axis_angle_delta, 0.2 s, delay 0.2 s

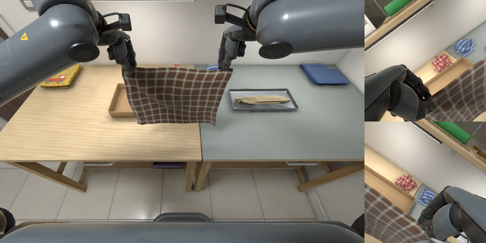R 511 -121 360, -5 9 -99, 100 0 -5, 0, tips 16 49 120, 24 54 124, 6 55 125, -14 43 57. L 513 154 349, -5 -8 -100, -100 1 4, 0, tips 17 -40 123, 24 -57 125, 6 -54 124, -14 -43 57. Base. Head 0 54. Camera 123 0 629, 58 0 -81, 0 -100 0

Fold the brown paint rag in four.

right position: -3.1 0.0 -0.8; rotation: 0.01 0.99 0.12 7.8; thumb: 0.6 2.6 -1.5; index: -0.1 -1.7 -0.8; middle: 0.0 -1.7 -1.0; ring: 0.0 0.0 0.0
left position: -3.2 -0.1 -0.7; rotation: -0.01 1.00 -0.07 8.4; thumb: 0.5 -3.3 -1.7; index: -0.2 1.9 -0.9; middle: 0.0 1.6 -0.9; ring: 0.0 0.0 0.0
base: 0.0 0.0 0.0
